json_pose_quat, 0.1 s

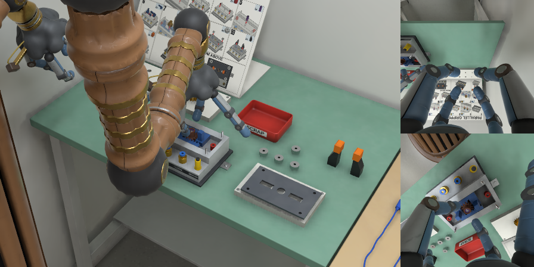R 523 9 99, -1 1 -100, 95 31 0, 43, tips 0 -34 178, 146 0 158, 0 28 178, -146 0 158. L 380 304 221, 46 6 -88, -72 61 -33, 50, tips 0 35 179, 35 0 179, 0 -35 179, -34 0 179. Base. Camera -348 -800 1102, 56 50 -66, 67 -74 0
{"right": {"position": [0.523, 0.009, 0.099], "rotation": [0.004, -0.585, -0.811, 0.000], "gripper": 0.043, "thumb": [0.000, -0.034, 0.178], "index": [0.146, 0.000, 0.158], "middle": [0.000, 0.028, 0.178], "ring": [-0.146, 0.000, 0.158]}, "left": {"position": [0.380, 0.304, 0.221], "rotation": [0.228, -0.434, 0.869, -0.076], "gripper": 0.050, "thumb": [0.000, 0.035, 0.179], "index": [0.035, 0.000, 0.179], "middle": [0.000, -0.035, 0.179], "ring": [-0.034, 0.000, 0.179]}, "base": [0.000, 0.000, 0.000]}

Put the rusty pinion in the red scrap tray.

{"right": {"position": [0.523, 0.008, 0.096], "gripper": 0.036, "thumb": [0.000, -0.028, 0.177], "index": [0.145, 0.000, 0.158], "middle": [0.000, 0.025, 0.177], "ring": [-0.144, 0.000, 0.158]}, "left": {"gripper": 0.049, "thumb": [0.000, 0.034, 0.178], "index": [0.035, 0.000, 0.178], "middle": [0.000, -0.034, 0.178], "ring": [-0.034, 0.000, 0.178]}}
